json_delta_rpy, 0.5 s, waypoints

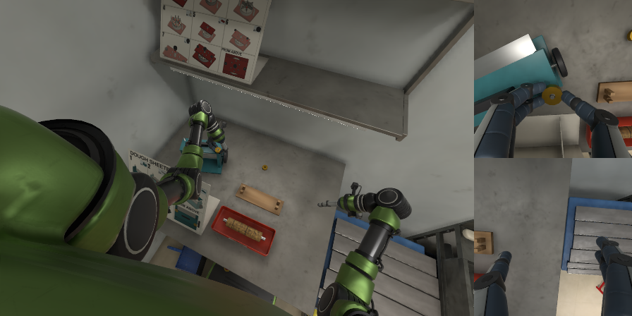R 518 -240 1029, 17 0 -98, 17 -98 3, 126, tips 0 -75 146, 12 74 147, -12 74 147. L 570 367 1022, 0 0 -100, -16 -99 0, 22, tips 0 20 145, 12 -19 146, -12 -18 146. Base. Head 26 57. Camera 97 31 1834, 49 24 -84, 44 -90 0

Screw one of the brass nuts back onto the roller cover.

{"right": {"position": {"x": 0.0, "y": 0.3, "z": 0.1}}, "left": {"position": {"x": 0.7, "y": 0.7, "z": 0.8}, "rotation": {"roll": 0.0, "pitch": -0.1, "yaw": 0.0}, "grip": 0.32, "thumb": {"thumb_x": 0.0, "thumb_y": 10.2, "thumb_z": 0.5}, "index": {"index_x": 0.0, "index_y": -9.6, "index_z": 0.3}, "middle": {"middle_x": 0.0, "middle_y": -9.9, "middle_z": 0.2}}, "base": {"forward": 0.1, "left": 0.0, "turn_left": 0.0}, "head": {"pan": -0.2, "tilt": 0.0}}
